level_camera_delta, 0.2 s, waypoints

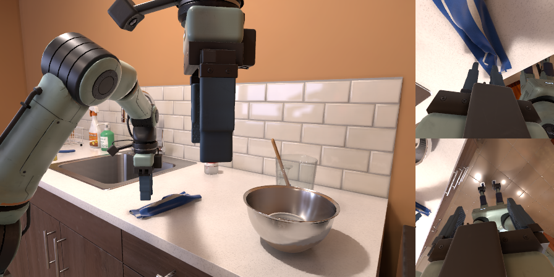R 1 44 277, 0 100 0, 14 0 -99, 94. L -174 269 704, -1 100 2, 8 2 -100, 28. Camera 317, 0 15 99, 100 -1 0

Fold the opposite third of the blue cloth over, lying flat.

R500500500 L500504497501463501497
